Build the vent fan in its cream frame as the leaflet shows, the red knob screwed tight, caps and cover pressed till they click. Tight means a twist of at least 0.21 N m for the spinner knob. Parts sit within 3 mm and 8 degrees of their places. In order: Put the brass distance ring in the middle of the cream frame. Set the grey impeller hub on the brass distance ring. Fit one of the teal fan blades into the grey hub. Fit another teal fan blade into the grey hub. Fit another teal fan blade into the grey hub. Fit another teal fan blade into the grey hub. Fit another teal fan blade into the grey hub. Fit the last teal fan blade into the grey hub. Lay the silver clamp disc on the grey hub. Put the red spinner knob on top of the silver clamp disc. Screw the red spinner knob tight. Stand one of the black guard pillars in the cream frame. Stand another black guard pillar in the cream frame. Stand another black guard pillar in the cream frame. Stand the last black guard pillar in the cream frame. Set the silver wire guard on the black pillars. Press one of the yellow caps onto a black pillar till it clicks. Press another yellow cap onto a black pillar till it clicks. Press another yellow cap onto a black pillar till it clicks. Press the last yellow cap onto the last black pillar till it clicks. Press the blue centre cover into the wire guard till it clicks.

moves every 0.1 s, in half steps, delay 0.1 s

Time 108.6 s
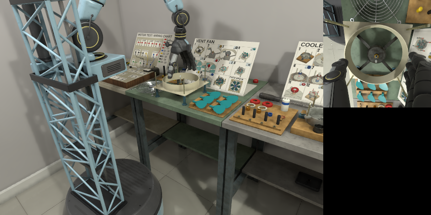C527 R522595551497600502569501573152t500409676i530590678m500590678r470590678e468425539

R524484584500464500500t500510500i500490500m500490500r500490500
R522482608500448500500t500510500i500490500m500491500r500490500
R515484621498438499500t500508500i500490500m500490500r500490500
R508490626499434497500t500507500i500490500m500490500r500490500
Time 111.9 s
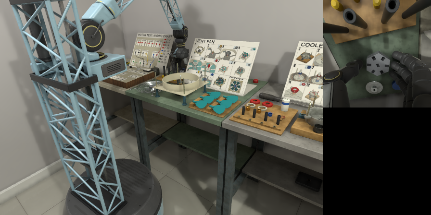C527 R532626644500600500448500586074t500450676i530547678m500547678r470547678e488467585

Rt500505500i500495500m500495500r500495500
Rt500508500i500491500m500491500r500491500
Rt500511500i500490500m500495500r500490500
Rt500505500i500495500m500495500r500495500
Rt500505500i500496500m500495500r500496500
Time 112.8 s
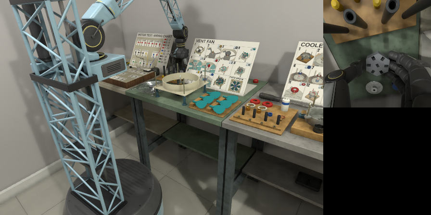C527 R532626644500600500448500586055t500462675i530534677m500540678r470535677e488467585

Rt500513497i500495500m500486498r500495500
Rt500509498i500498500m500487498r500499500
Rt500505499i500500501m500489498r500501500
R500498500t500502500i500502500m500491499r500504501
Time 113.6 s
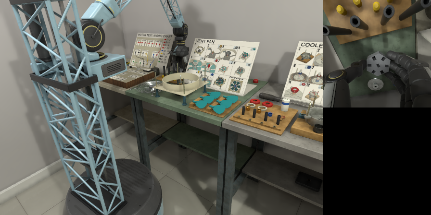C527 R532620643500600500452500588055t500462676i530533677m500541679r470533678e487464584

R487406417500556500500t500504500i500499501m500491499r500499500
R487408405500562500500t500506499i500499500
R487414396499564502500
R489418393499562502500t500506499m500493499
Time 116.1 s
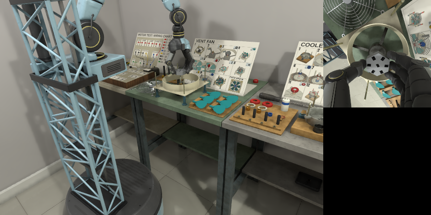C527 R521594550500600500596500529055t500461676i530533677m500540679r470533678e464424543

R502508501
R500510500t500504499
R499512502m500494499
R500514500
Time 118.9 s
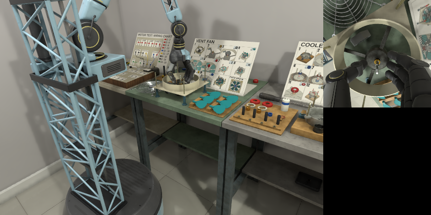C527 R522608551500600500596500529050t500462676i530535678m500535678r470535678e477432546

R500482500t500504500i500497500m500497500r500497500
R500464500t500505499i500497499m500498500r500498500
R498450499t500501500i500498500m500499500r500499500
R497450501502498501500t500502500i500499500
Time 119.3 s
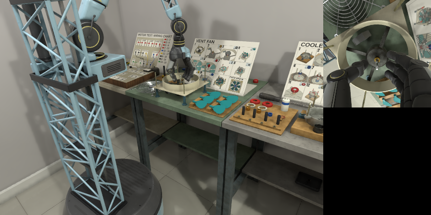C527 R522604550500600500596500529045t500465676i530533678m500534678r470534678e474430546

R494454506505488503500t500507498i500496499m500496499r500496499e465474476
R487464511510476506500t500501500i500499500m500499500r500499500e479478463
R481482514519468511500m500499500r500499500e502490455
R478496515524462514500e522502457
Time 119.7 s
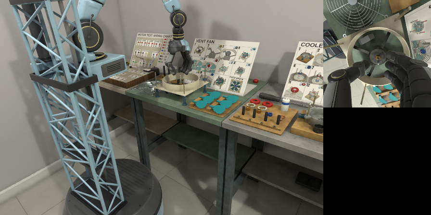C527 R520595552498600505592500540040t500468675i530531678m500532678r470532678e466425541

R475506516529460518500i500501500e539512455
R473508515528462523500
R470510513526462524500
R468514512523460524500t500499500
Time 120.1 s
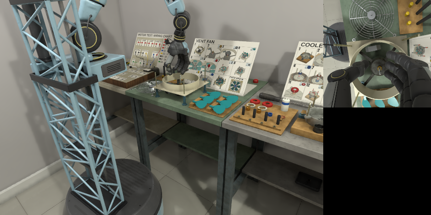C527 R514596555482596520577502563042t500467676i530532678m500532678r470532678e472426532

R463516513519458520500
R465516513514460517500
R475510509508474511500
R488504505503488504500
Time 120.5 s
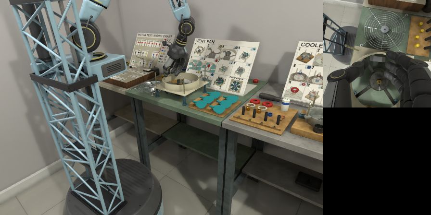C527 R506599558463590523556502583042t500466676i530532678m500532678r470532678e482432529

hold
R498500499500500500500
Ri500508500r500494500
Ri500512501r500495501
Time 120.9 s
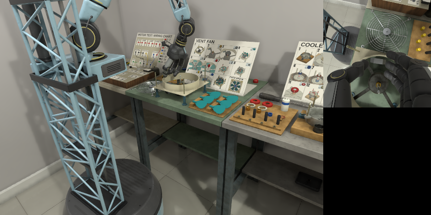C527 R506599558462590522554502584043t500466676i530532678m500532678r470532678e483432529

Ri500512501r500495501
Ri500512501r500495501
Ri500512500r500494500
Ri500512500r500494500
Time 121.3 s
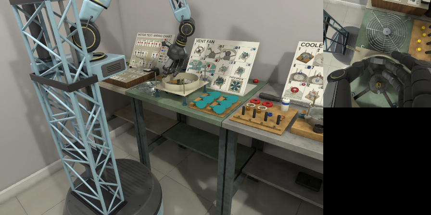C527 R506599558462590522554502584043t500466676i530547679m500532678r470525679e483433529

Ri500512500r500493500
Ri500512499r500493499
Ri500512499r500494499
Ri500511498
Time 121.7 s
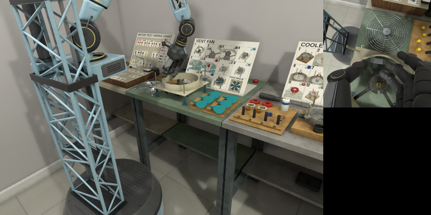C527 R506599558462590522554502584043t500466676i530562679m500532678r470517678e483433529

Ri500508499
Ri500506500
hold
Ri500504500
Ri500504500
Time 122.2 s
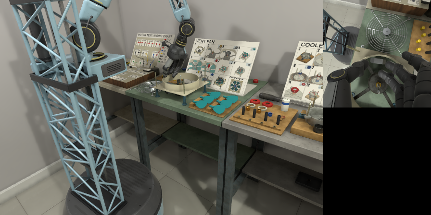C527 R506599558462590522554502584043t500466676i530575678m500532678r470515678e483433529

Ri500504500
R501512498i500504500
R502526497504502497500i500504500
R502534497i500504500
R502534497504502497500i500504500
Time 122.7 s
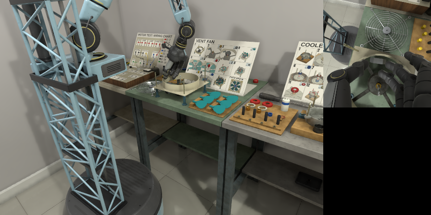C527 R506603558463590524555500584043t500466676i530580678m500532678r470515678e485434529

R501532503i500504499
R500528504i500504499
R500524504i500504499
R497520505i500503500
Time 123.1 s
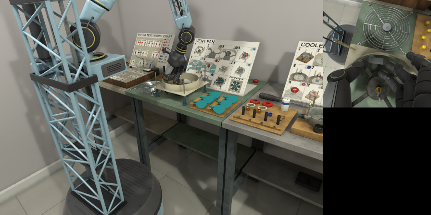C527 R506609558464590525555499583043t500466676i530585677m500532678r470515678e491438528

R497512505i500502500
Ri500503500
Ri500503499
Ri500503499
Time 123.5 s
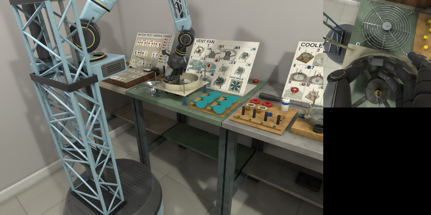C527 R506611559464590525555499583043t500466676i530589677m500532678r470515678e493440528

Ri500504499
R500506500
R498512499
R498516499i500503499
R497514501
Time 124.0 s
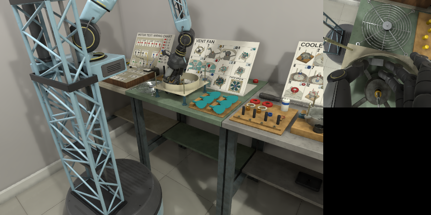C527 R506612559464590525555499583043t500466676i530593676m500532678r470515678e494441528

R497510501i500503499
hold
Ri500502499
Ri500502499
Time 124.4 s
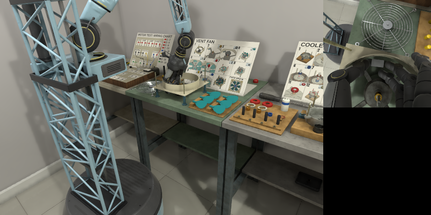C527 R505614559464590525555500583040t500468675i530597674m500532678r470515678e495442528

R501502498t500499501i500503499m500494500
Rt500506501
Rt500508501i500502499
Rt500508501i500502499
Rt500504501m500498501
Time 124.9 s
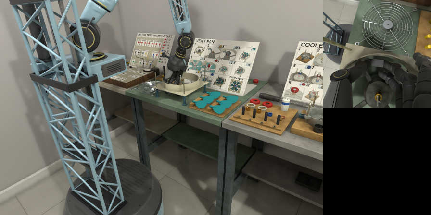C527 R505614559464590525555499583031t500473676i530600673m500527678r470515678e495442528

Rt500502500m500497501
Rt500499499m500495500
Rt500496498m500494499
Rt500495497m500493498
Rt500495497
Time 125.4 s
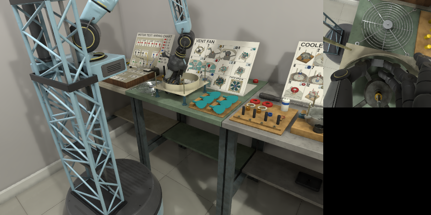C527 R505614559464590525555499583031t500471676i530601673m500526679r470515678e495442528

Rm500496498
Rt500499500m500499498
Rt500502502m500503499
Rt500505503m500506500
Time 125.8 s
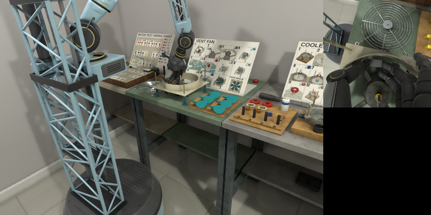C527 R505614559464590525555499583031t500469674i530601673m500523677r470515678e495442528

R503500502t500505503m500506502
R506500506m500502501
R507500508t500503501m500499501
R506500510
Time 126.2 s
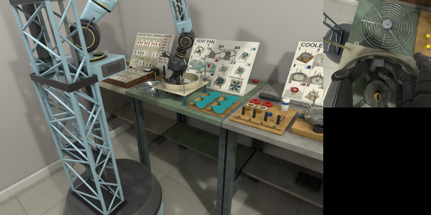C527 R506614560464590525555499583032t500473677i530601673m500529678r470515678e495442528

Rm500497500
R501500503m500496500
R500500500m500495500
Rm500494499
Rt500494501i500498502m500502500r500494499
Rt500487500i500498501m500506499r500489495
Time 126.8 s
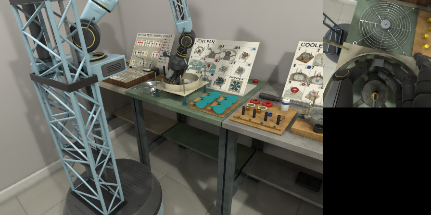C527 R507614561464590525555499583030t500473677i530601673m500527679r470515678e496443529

Rt500489499r500490495
Rt500489499m500507500r500493496
Rt500496499m500504500r500493496
Rm500501500r500491495
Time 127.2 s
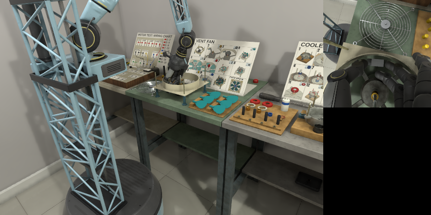C527 R507614561464590525555499583047t500463677i530599674m500533678r470505674e496443529

Rr500491495
hold
Rr500499500
Rt500499501r500504504
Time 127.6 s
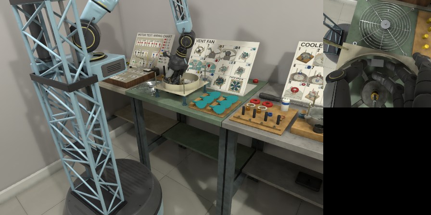C527 R507614561464590525555499583049t500462676i530599674m500534678r470496669e496443529

Rr500508504
hold
hold
R500504500503500499500
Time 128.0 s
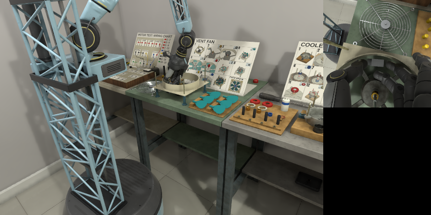C527 R507614561464590525555499583048t500462677i530599674m500534678r470502672e496443529

R499508502504502500500
R499510502506502501500
R499510502505502498500t500499499r500498499
Rr500497499
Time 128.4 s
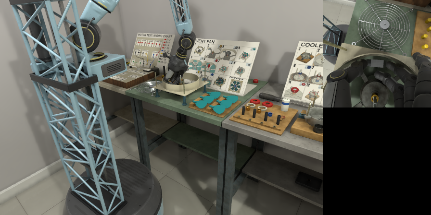C527 R507615561464589528556497583048t500462677i530599674m500534678r470504673e497444527

R500502500503500499500
Rt500497500r500499500
Rt500496500
Rt500501500m500494500
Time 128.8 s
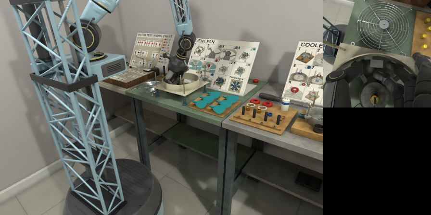C527 R507616561465589529557496582048t500463676i530599674m500534678r470501672e498444526

Rt500510500
Rt500511500
Rt500511500
Rr500501500
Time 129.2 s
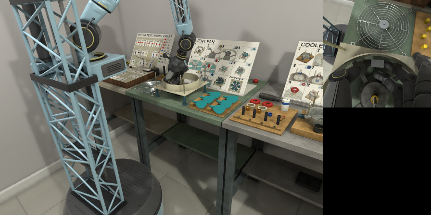C527 R507616561465589529557496582038t500469676i530599674m500530678r470502672e498444525

Rm500495499
Rt500503498m500492498
Rt500501497m500489497
Rt500499497
Rt500499497m500489497r500499500
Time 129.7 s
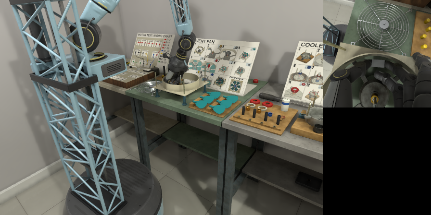C527 R507616561465589529557496582036t500470676i530599674m500531678r470502672e498444525

hold
hold
hold
R498498499
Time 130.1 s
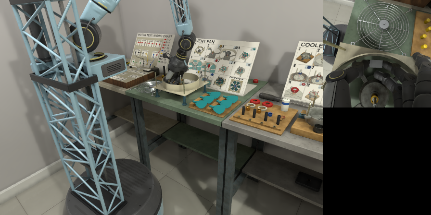C527 R507616561465589529557496582036t500466674i530599674m500526677r470502672e498444525

R498496499
R501494498
R501494498
Rt500506503m500509502
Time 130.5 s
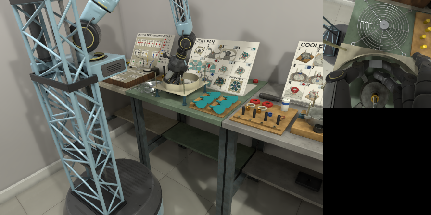C527 R507615561465589529557496582032t500467673i530599674m500523676r470502672e497444525

Rm500511503
Rt500506503m500511502
Rt500504503m500503501
Rt500501502m500497499r500500499
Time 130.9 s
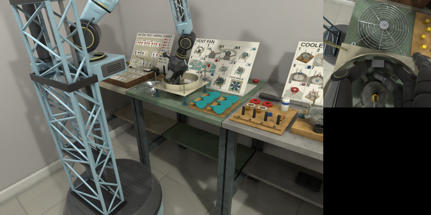C527 R507615561465589529557496582037t500473677i530599674m500533679r470502672e497443525

Rt500497501
Rt500493498m500496499
Rt500492496m500494499
Rr500499500
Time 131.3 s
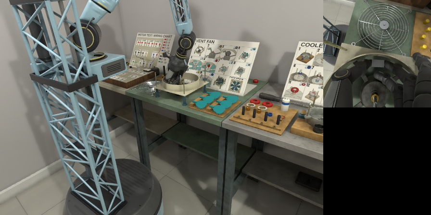C527 R507615561465589529557496582037t500469677i530599674m500530678r470502672e497444525

Rt500499499m500498500
Rt500502501m500501500r500498501
Rt500503501
Rr500499501
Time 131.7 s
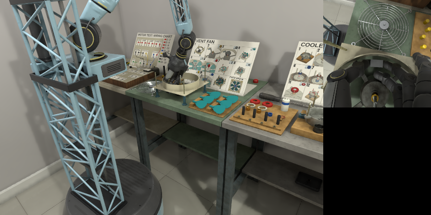C527 R507615561465589529557496582036t500467675i530599674m500527678r470502673e497444525

Rt500506500m500492500
Rm500492501r500500499
Rt500505500m500492500r500500497
Rt500507500m500491500r500502498
Rt500510499m500490499r500502498
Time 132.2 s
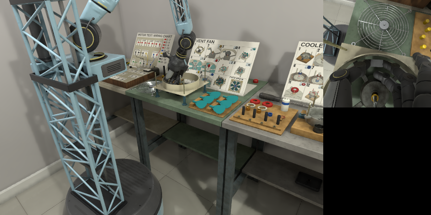C527 R507614561465589529557496582031t500470676i530599674m500525679r470501672e497443525

Rt500513498m500489498r500502500
Rt500514497m500486496r500501501
Rt500515495r500499502
Rt500515494r500496501
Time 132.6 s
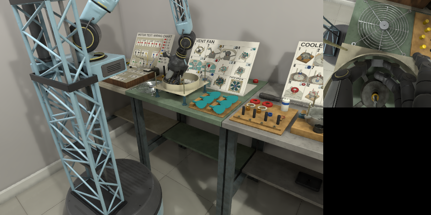C527 R507614561465589529557495582029t500473677i530599674m500526680r470503671e497443525

hold
hold
hold
hold
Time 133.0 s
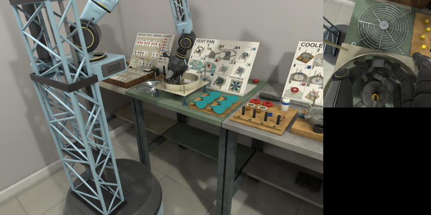C527 R507614561465589529557495582029t500475676i530599674m500528681r470500672e497443525

hold
hold
R498500499
R498498499
R498498499
